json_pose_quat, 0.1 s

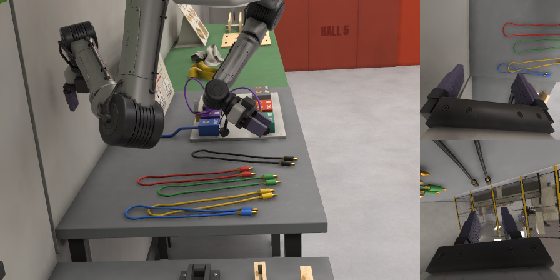R 110 -230 103, -80 -25 -54, 29 -96 1, 42. L 308 223 275, 13 -20 -97, -86 -51 -1, 94. Base. Camera -772 1081 665, 60 -72 -35, -78 -62 -6
{"right": {"position": [0.110, -0.230, 0.103], "rotation": [0.074, 0.868, 0.129, -0.473], "gripper": 0.042}, "left": {"position": [0.308, 0.223, 0.275], "rotation": [0.055, 0.861, -0.494, 0.108], "gripper": 0.094}, "base": [0.000, 0.000, 0.000]}

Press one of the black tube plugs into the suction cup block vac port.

{"right": {"position": [0.110, -0.231, 0.063], "rotation": [0.070, 0.869, 0.131, -0.473]}, "left": {"rotation": [0.055, 0.861, -0.494, 0.109]}}
